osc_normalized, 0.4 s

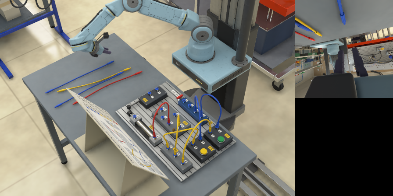R 515 -224 94, -74 6 -67, -7 -100 -1, 20. Base. Camera 1201 1160 1398, -37 -56 -74, -80 60 -5

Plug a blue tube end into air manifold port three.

[0.011, -0.019, -0.304, -0.005, 0.030, 0.008, 0.46, 0.000, 0.000, 0.000]
